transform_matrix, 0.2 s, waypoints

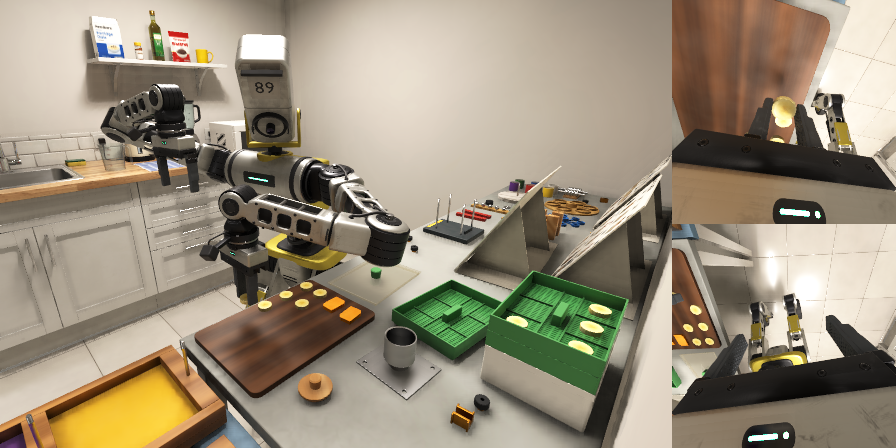R 281 -111 261, 0 0 -100, 0 -100 0, 110. L 354 188 73, 1 0 -100, -18 -98 0, 31. Base. Camera 809 716 486, -78 -51 -35, -55 83 0
right matrix: 1.000 -0.001 0.000 0.281 -0.001 -1.000 0.000 -0.111 0.000 0.000 -1.000 0.261; gripper: 0.110
left matrix: 0.983 -0.183 0.006 0.354 -0.183 -0.983 -0.005 0.188 0.007 0.003 -1.000 0.073; gripper: 0.031
base: 0.000 0.000 0.000

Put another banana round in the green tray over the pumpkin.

right matrix: 1.000 0.000 0.000 0.281 0.000 -1.000 0.000 -0.111 0.000 0.000 -1.000 0.262
left matrix: 0.983 -0.183 -0.002 0.342 -0.183 -0.983 -0.001 0.218 -0.002 0.002 -1.000 0.093; gripper: 0.025
